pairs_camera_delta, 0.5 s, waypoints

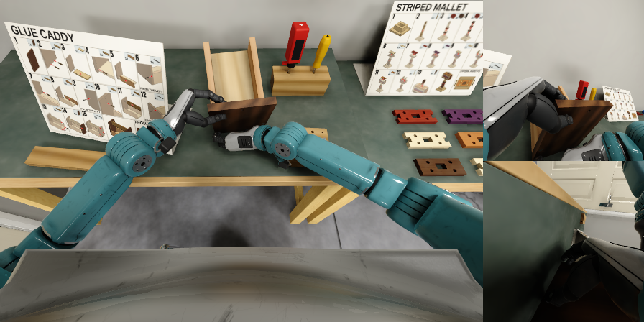R -25 -83 663, -20 -37 91, -97 22 -12, 72, tips 15 3 124, 22 90 125, 4 91 126. L -48 -123 508, 86 -2 50, 10 99 -13, 11, tips 12 -33 123, 23 -59 126, 6 -60 126. Base. Head 0 62. Camera 1366, 0 -47 -88

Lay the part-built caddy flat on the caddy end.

R: position x=+2 y=+3 z=-8 rotation rx=+0.8 ry=+0.1 rz=+0.0 grip=-18 thumb thumb_x=+0 thumb_y=+15 thumb_z=+0 index index_x=-1 index_y=-10 index_z=+0 middle middle_x=+0 middle_y=-6 middle_z=+0 | L: position x=+0 y=+13 z=+4 rotation rx=+3.2 ry=-0.6 rz=+0.8 grip=-11 thumb thumb_x=+1 thumb_y=-41 thumb_z=-23 index index_x=-4 index_y=+32 index_z=-18 middle middle_x=-1 middle_y=+17 middle_z=-8 | base forward=+0 left=+0 turn_left=+0.0
